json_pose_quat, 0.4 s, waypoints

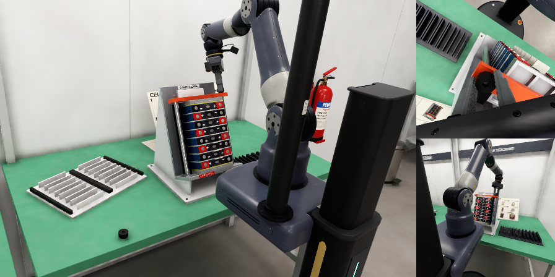R 506 -109 351, -41 1 -91, -65 69 31, 28. Base. Camera -501 746 704, 71 -58 -40, -60 -80 8
{"arm": {"position": [0.506, -0.109, 0.351], "rotation": [0.193, 0.382, -0.899, -0.088], "gripper": 0.028}, "base": [0.000, 0.000, 0.000]}

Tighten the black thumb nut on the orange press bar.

{"arm": {"position": [0.507, -0.109, 0.352], "rotation": [0.190, 0.374, -0.903, -0.087], "gripper": 0.042}}
